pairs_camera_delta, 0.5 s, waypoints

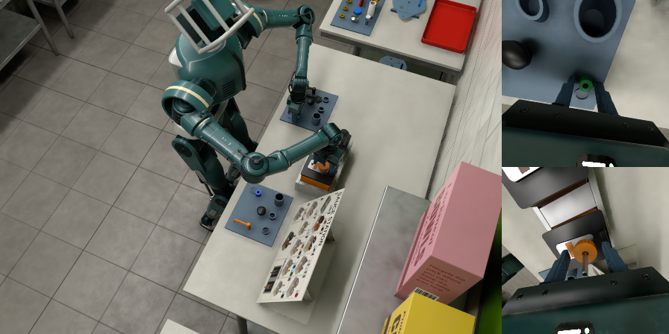R 278 -6 1768, 1 51 86, 83 48 -29, 60. L 201 -226 2060, 1 52 86, -41 78 -47, 38. Base. Camera 1679, -2 -51 -86

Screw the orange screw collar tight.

R: rotation rx=+0.0 ry=+0.3 rz=+0.6 grip=-10
